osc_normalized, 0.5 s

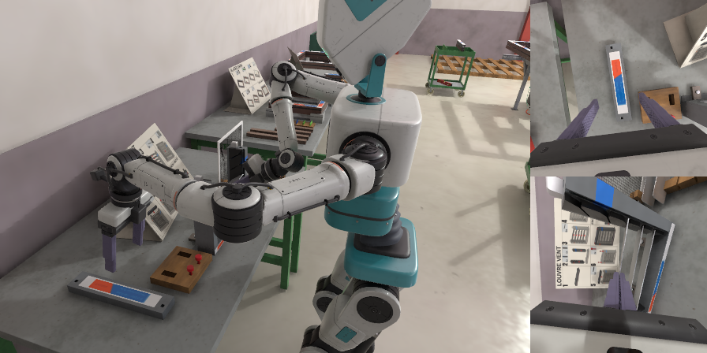R 468 5 155, 82 -1 -58, -58 0 -82, 1. L 580 399 173, 20 0 -98, 0 -100 0, 95. Base. Camera 47 966 772, 26 -84 -47, -95 -30 2

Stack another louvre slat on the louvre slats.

[0.043, 0.002, -0.024, 0.000, 0.000, 0.000, 1.00, 0.000, 0.000, 0.000, 0.000, 0.000, 0.000, -0.48, 0.000, 0.000, 0.000]
